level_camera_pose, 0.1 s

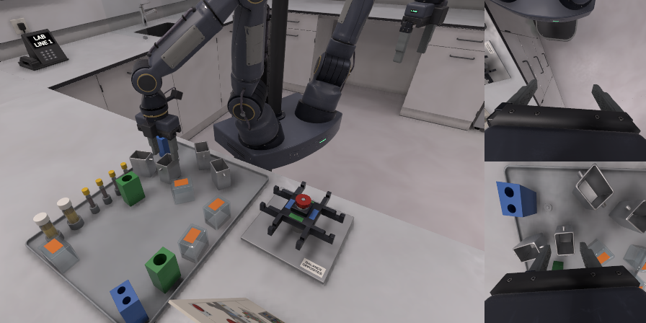R -233 472 645, 0 100 0, 90 0 -44, 58. L 446 245 767, 0 100 0, 80 0 60, 110. Base. Camera 1471, -2 62 78, 100 2 0
R442618411500600500590500456058 L611561442500600500580500560110 B500500500

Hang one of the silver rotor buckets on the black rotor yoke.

R442620411 L612561442
